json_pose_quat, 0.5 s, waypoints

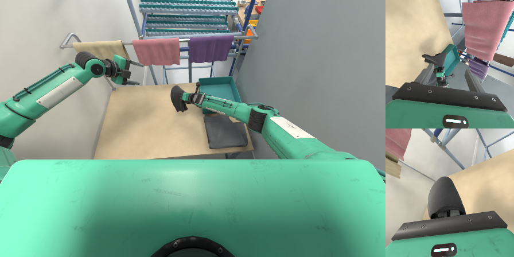R 760 96 211, 60 71 -36, 44 -67 -60, 4. L 667 276 453, 58 -47 -67, 54 -39 74, 80. Base. Head 0 62. Camera 121 3 901, 47 0 -88, 0 -100 0
{"right": {"position": [0.760, 0.096, 0.211], "rotation": [0.399, -0.822, -0.074, -0.400], "gripper": 0.004}, "left": {"position": [0.667, 0.276, 0.453], "rotation": [0.371, 0.817, 0.408, 0.167], "gripper": 0.080}, "base": [0.000, 0.000, 0.000], "head": [-0.001, 1.082]}

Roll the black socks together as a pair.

{"right": {"position": [0.763, 0.094, 0.213], "rotation": [0.466, -0.818, 0.083, -0.326], "gripper": 0.000}, "left": {"position": [0.666, 0.276, 0.453], "rotation": [0.370, 0.818, 0.408, 0.167]}, "head": [-0.002, 1.082]}
